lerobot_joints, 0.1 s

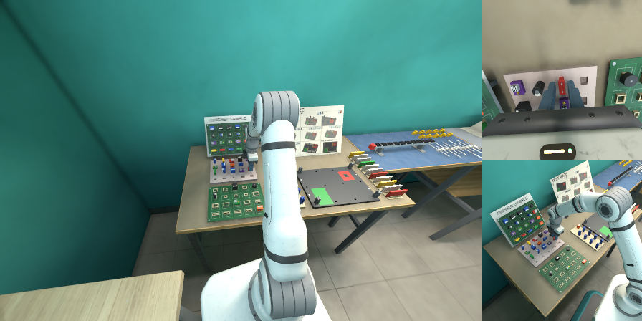R joints 12 37 98 0 45 88, 609 -113 841, 0 0 -100, -98 18 0, 22. Torso joints 431. Camera 4 126 1470, 71 -21 -67, -29 -96 0
{"j1.pos": 11.7, "j2.pos": 37.0, "j3.pos": 97.8, "j4.pos": 0.4, "j5.pos": 45.1, "j6.pos": 88.4, "grip.pos": 20, "t1.pos": 431.1}

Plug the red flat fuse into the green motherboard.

{"j1.pos": 11.7, "j2.pos": 37.4, "j3.pos": 98.2, "j4.pos": 0.4, "j5.pos": 44.2, "j6.pos": 88.4, "grip.pos": 20, "t1.pos": 431.1}
